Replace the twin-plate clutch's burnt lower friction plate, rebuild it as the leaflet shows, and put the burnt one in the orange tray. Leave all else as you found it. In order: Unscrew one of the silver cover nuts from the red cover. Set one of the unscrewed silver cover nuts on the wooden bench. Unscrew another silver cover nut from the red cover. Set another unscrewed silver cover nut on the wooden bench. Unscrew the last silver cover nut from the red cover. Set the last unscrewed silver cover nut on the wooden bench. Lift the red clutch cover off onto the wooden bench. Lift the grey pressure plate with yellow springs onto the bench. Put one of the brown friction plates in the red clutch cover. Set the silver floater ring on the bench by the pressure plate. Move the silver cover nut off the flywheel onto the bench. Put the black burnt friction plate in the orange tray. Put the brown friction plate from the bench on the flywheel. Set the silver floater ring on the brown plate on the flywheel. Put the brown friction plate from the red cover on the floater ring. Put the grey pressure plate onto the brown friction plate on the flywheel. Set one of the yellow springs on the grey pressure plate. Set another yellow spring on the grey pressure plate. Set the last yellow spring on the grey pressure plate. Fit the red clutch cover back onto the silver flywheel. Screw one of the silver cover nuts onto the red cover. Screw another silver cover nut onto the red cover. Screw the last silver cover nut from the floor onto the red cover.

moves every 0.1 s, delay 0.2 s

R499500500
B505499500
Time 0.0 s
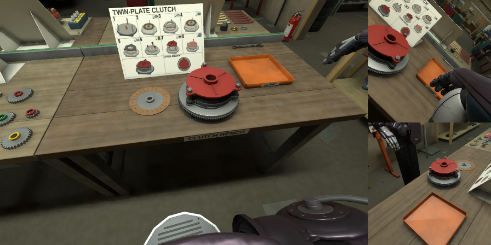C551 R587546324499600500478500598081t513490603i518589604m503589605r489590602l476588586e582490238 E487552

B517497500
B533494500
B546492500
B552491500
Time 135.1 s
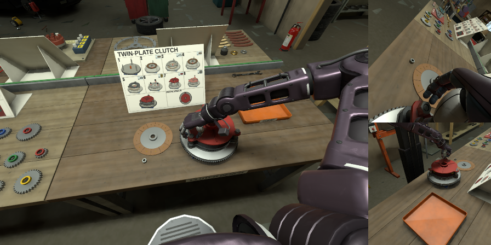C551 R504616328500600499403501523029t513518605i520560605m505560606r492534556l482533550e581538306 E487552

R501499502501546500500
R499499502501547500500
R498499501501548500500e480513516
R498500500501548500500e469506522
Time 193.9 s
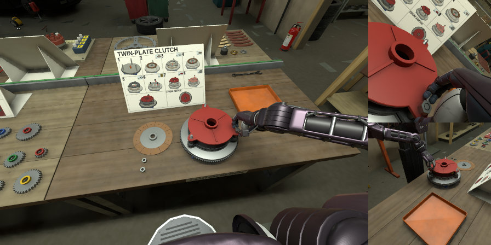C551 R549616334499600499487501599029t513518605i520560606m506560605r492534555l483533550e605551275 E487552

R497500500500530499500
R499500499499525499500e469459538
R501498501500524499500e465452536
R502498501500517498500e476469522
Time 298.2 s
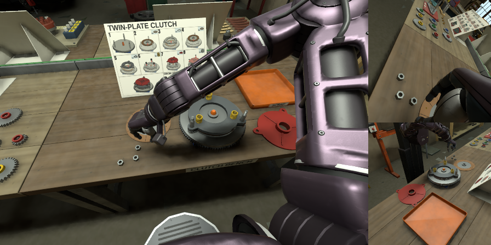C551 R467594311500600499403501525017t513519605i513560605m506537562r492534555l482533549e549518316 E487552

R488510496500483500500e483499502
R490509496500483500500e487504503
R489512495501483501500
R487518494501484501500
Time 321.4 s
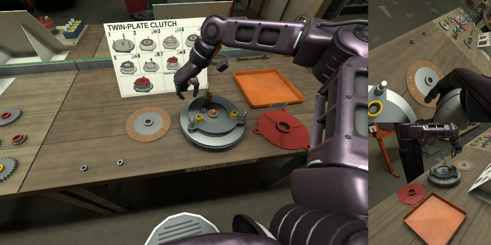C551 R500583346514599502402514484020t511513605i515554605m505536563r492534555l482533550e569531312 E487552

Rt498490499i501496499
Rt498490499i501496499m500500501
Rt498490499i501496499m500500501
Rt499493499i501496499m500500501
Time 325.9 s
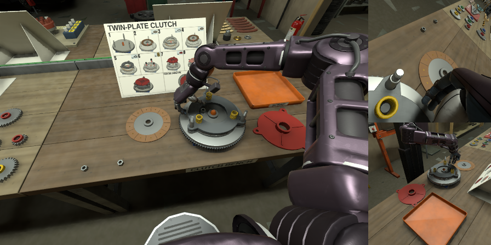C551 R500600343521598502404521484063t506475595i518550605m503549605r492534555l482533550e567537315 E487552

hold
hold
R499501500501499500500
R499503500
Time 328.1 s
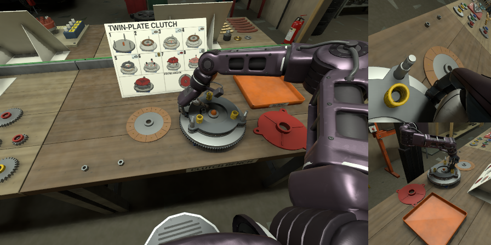C551 R503603345521598503404521484064t506475595i518552606m504550607r492534555l482533550e570539314 E487552

Rm500491494
R503499500500500501500m500491494
R504497500500500502500
R505496500500500503500
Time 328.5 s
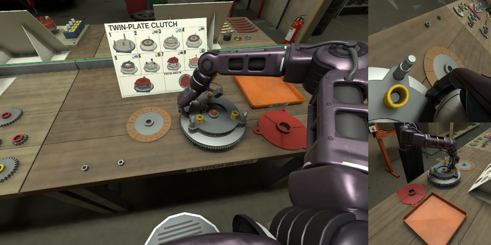C551 R503604344521598503404521484063t506475595i517551606m503549605r492534555l482533550e570539314 E487552

R505495499500500504500m502491496
R504495499500500504500m502491497
R504494499499500505500
R503494499499500505500m501490497
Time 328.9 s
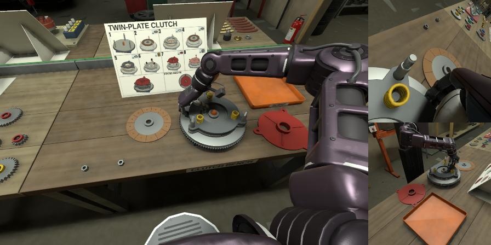C551 R504603344516599503403516483064t506475595i518552606m503550605r492534555l482533550e572540312 E487552

R503495499499500504500m500489496
R503496499
R503496499500500501500m499489494
R503497499m499490493
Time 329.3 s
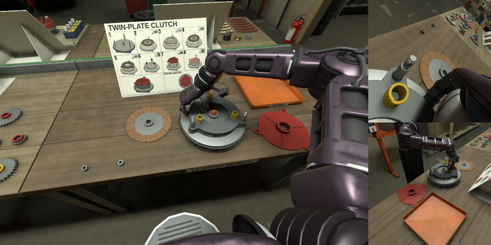C551 R503602344510599501402510483064t506475595i517552606m505549606r492534555l482533550e574541312 E487552

Rm499491494
Rm499492494
Ri500490497m501493495
hold
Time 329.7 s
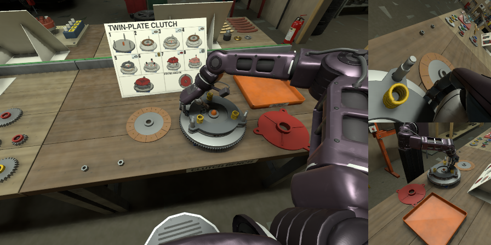C551 R503602344510600501402510483063t506475595i517552606m502548605r492534555l482533550e574542312 E487552

Ri500502500m501500497
Ri499507499m498509498
Ri498509499m497509498
Ri498509499m496509498
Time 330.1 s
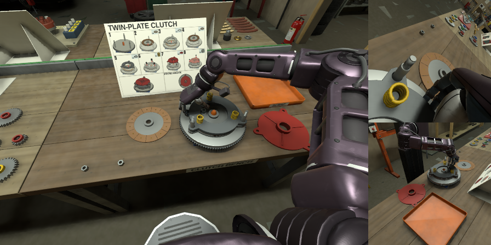C551 R504602344510600501402510483067t506475595i517556606m501552603r492534555l482533550e574542312 E487552

Ri499507500m498506501
Ri501500500m502501503
Ri502496500m504498503
Rm504497502
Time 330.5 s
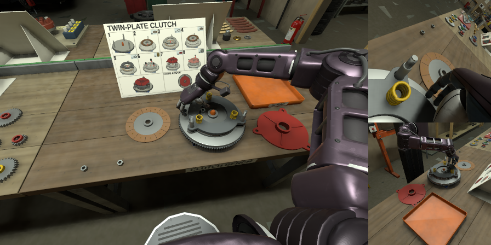C551 R504601344510600501402510483076t506475595i516565606m498561602r492534555l482533550e574541312 E487552

Rm503498501
hold
hold
R499501499500500501500
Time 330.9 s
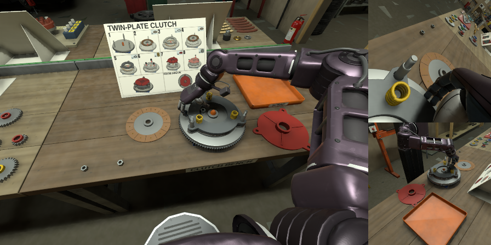C551 R504601344510600501402510483072t506475595i518560606m503558605r492534555l482533550e574541312 E487552

R500503499
R500505499
R500505499
R500504498
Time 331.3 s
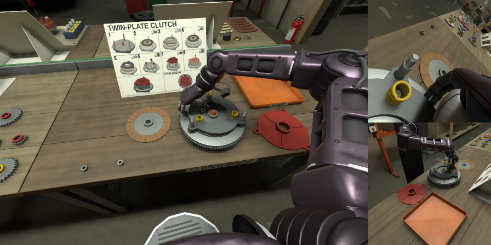C551 R504603344509600501402509483072t506475595i518560606m503558605r492534555l482533550e574542312 E487552

hold
hold
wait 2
Ri500491501m500490501
Ri500489500m500487497
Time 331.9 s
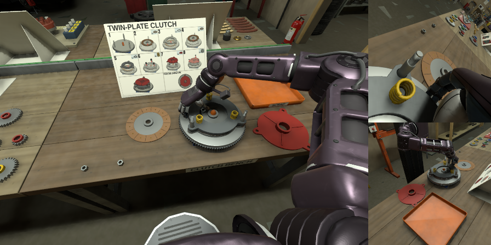C551 R504604344509600501402509483072t506475595i518560606m503558605r492534555l482533550e574543312 E487552

Ri500488498m501486495
Ri500483495m501483491
Ri499482493m501483490
Ri499482493m501484490
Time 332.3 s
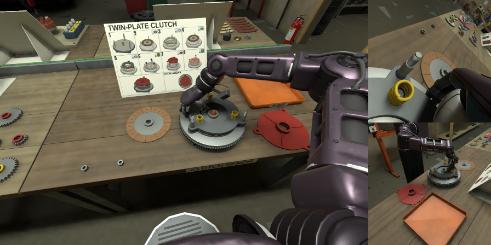C551 R504604344509600501402509483066t506475595i518554607m503551605r492534555l482533550e574543312 E487552

Ri498482492m501484490
Rt499501501i498483492m500484490
Rm501484489
Rt500502501
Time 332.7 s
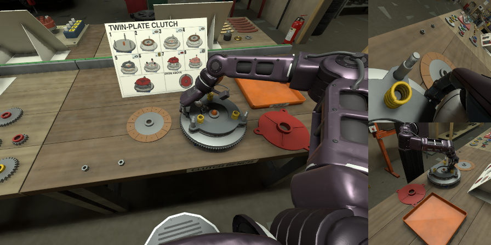C551 R503604344508600501402508483061t506474595i518548605m504547603r492534555l482533550e575543312 E487552

Rt499503502
Rm502485490
Rt497504501
Rt495502500m502486491
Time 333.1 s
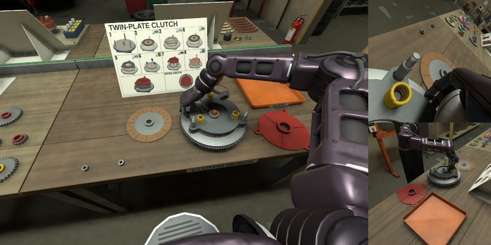C551 R503604344508600501402509483059t506475595i519548605m503545602r492534555l482533550e575543312 E487552

Rt495503500m502486491
Rt499502501m501486492
Rt504501501m501486492
Rt506500501
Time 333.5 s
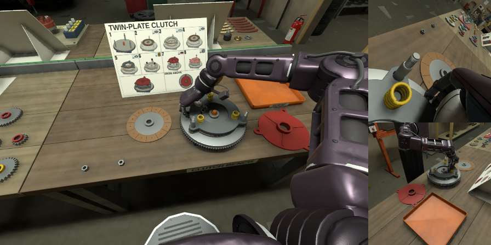C551 R503604344509600501402509483057t502477596i519548605m503545602r492534555l482533550e575543312 E487552

Rt507500501
R507497499500501502500t506500501m499486491
R508496499499501503500
R509495500499500504500t501500501m500485491
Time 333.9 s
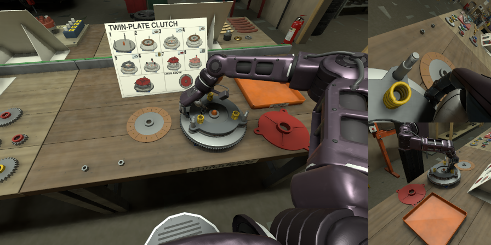C551 R503604344508600502402509483058t507477596i519548605m505545603r492534555l482533550e575543312 E487552

R509494500499500504500t498501500
R508494500500500504500t495503500
R508494500500500503500t496499499m503485489
Rt498498499m503484489
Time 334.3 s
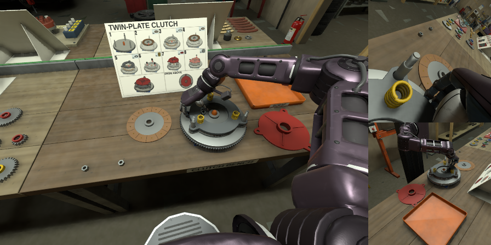C551 R504604344503600500402503483059t510477597i519549605m503546603r492534555l482533550e577544310 E487552

Rm503485489
Rm503485489
hold
hold
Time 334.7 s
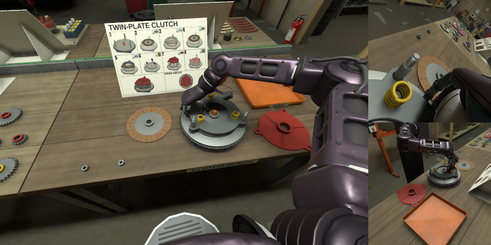C551 R504603344501600500402501482059t506476596i519549605m502546603r492534555l482533550e578545310 E487552

R505496499m500485489
R503496498e499494500
Rm499485489
Rm499485489
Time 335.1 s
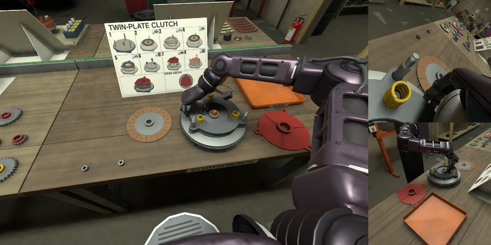C551 R503603344501600500402501483058t506476596i519548605m505545602r492534555l482533550e577545310 E487552

R505496498i498484492
hold
Rm501485489
Ri503509500m499507499
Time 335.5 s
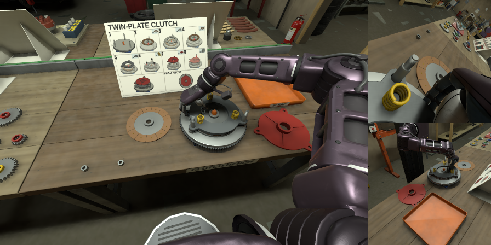C551 R502602343501600500402501483056t506476596i514545604m504543602r492534555l482533550e577543311 E487552

Rm501509499
Ri504509500m503509499
Ri506508499m504510499
Ri505508498m506512501
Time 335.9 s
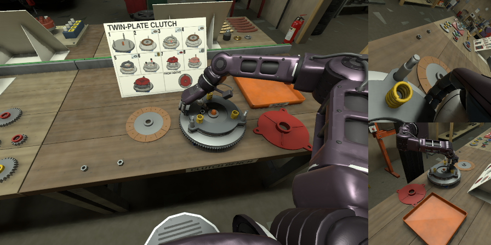C551 R503602344501600500402501483065t506476596i516554604m504552601r492534555l482533550e576543311 E487552

Ri501508498m502508503
Ri497501501m498499503
Ri497495502m495494503
Ri498493502m496494502
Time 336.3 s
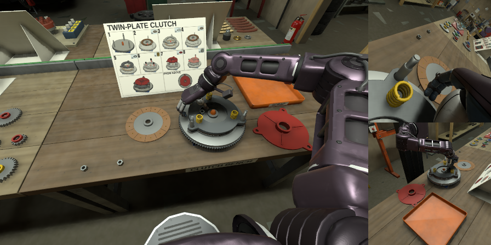C551 R503602344501600500402501483075t506476596i520563602m508562603r492534555l482533550e576543311 E487552

Ri499496502m498496501
hold
hold
hold
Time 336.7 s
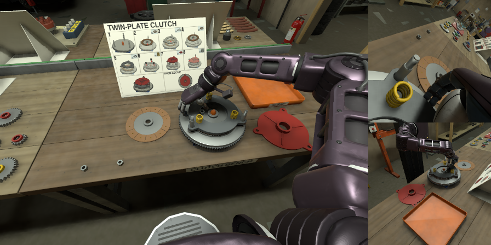C551 R503602344501600500402501483069t506476596i518558605m504556605r492534555l482533550e576543311 E487552

R499501500501500496500
R498503500501501492500
R498504500501500493500
R499504499
R500503499
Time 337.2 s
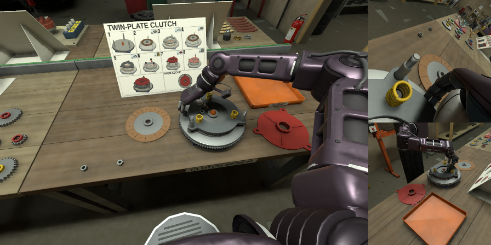C551 R503602344506600501402506483068t506476596i518557606m504555605r492534555l482533550e574542312 E487552

R500502499
hold
hold
hold
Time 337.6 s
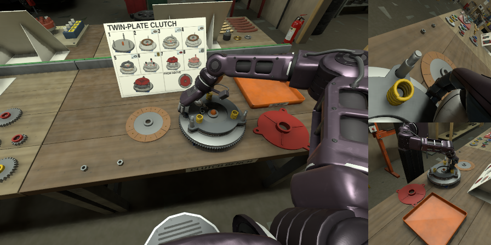C551 R503604344509600501402509483068t506476596i518557606m504555605r492534555l482533550e573542312 E487552

R500500499
R502500499
R503500499
R503499499
Ri500499499
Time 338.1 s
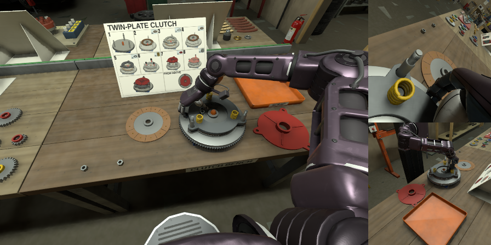C551 R503604344508600501402509483069t506476596i518558606m504555605r492534555l482533550e573542312 E487552

Ri501497499
Ri501496498m499498499
Ri500494498m499497499
Ri500493498m500496499
Ri499493499
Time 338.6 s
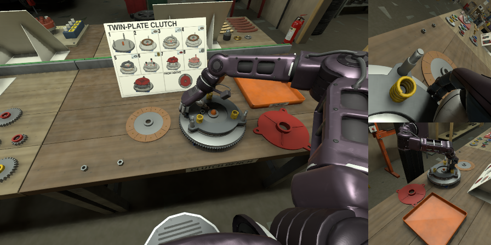C551 R504604344508600501402508483069t506476596i518559605m503556605r492534555l482533550e574542312 E487552

Ri499493500m501496499
Ri499491500m501490500
Ri500491500m501491501
Ri501491500
Ri501491500m500493499
Ri500489498
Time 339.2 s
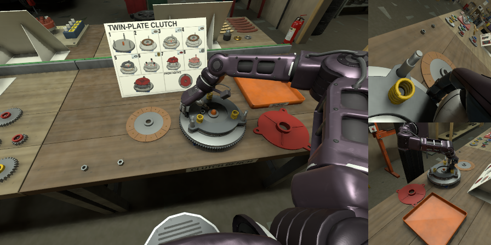C551 R504603344508600501402508483066t506476596i518555606m504552607r492534555l482533550e575542312 E487552

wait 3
R504503500
hold
hold
R505503500
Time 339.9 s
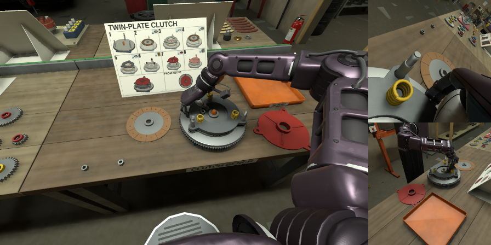C551 R504603345508600501402508483063t506476596i519553607m503551608r492534555l482533550e575542312 E487552

R506503500
R506502500i499490497
R506501500i499489497
R506500500
hold
R505499499
hold
R505499500
hold
